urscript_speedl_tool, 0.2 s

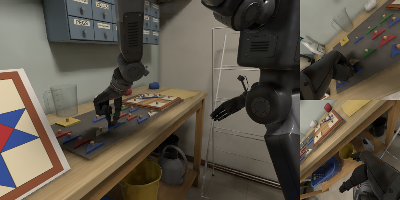R 355 313 861, -71 45 -54, -36 42 83, 96, tips 15 -12 123, 21 106 124, 4 106 125, -13 107 122, -28 104 102. L -138 234 592, 0 100 0, 85 0 -52, 0, tips 15 -36 124, 16 -58 126, 6 -44 69, -10 -40 61, -22 -40 56. Base. Camera 305, 0 26 97, 100 1 0

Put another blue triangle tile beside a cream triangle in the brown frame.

speedl(in_tool([0.000, 0.000, 0.000, 0.00, 0.00, 0.00]), a=5) # right
rq_move(0) # right
set_thumb([0.000, 0.000, 0.000]) # right
set_index([0.000, 0.000, 0.000]) # right
set_middle([0.000, 0.000, 0.000]) # right
set_ring([0.000, 0.000, 0.000]) # right
set_little([0.000, 0.000, 0.000]) # right
speedl(in_tool([0.170, -0.031, -0.028, 0.00, 0.00, 0.00]), a=5) # left
rq_move(255) # left
set_thumb([0.000, 0.000, 0.000]) # left
set_index([0.000, 0.000, 0.000]) # left
set_middle([0.000, 0.000, 0.000]) # left
set_ring([0.000, 0.000, 0.000]) # left
set_little([0.000, 0.000, 0.000]) # left
set_base([0.000, 0.000, 0.00])
